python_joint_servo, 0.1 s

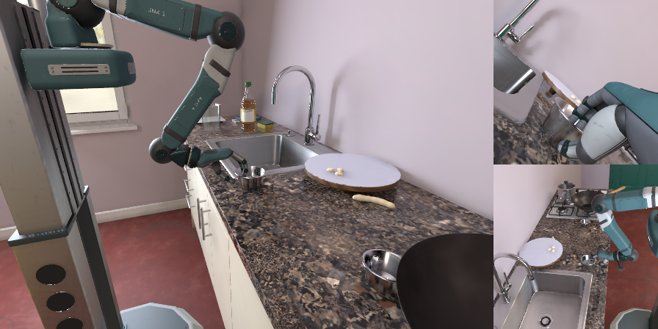R joints 10 95 124 -111 0, 414 -44 40, 57 -9 -82, 80 -14 58, 26, tips 15 26 124, 21 67 125, 4 67 125. Torso joints 936. Camera 194 -773 371, 31 88 -36, 94 -33 -1
arm.servo_j([0.166, 1.652, 2.161, -1.935, 0.004])
arm.gripper.move(0.026)
arm.move_thumb(0.015, 0.026, 0.124)
arm.move_index(0.021, 0.067, 0.125)
arm.move_middle(0.004, 0.067, 0.125)
torso.move(0.936)

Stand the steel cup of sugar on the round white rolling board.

arm.servo_j([0.166, 1.650, 2.164, -1.933, 0.004])
arm.gripper.move(0.023)
arm.move_thumb(0.015, 0.029, 0.124)
arm.move_index(0.021, 0.065, 0.125)
arm.move_middle(0.004, 0.065, 0.125)
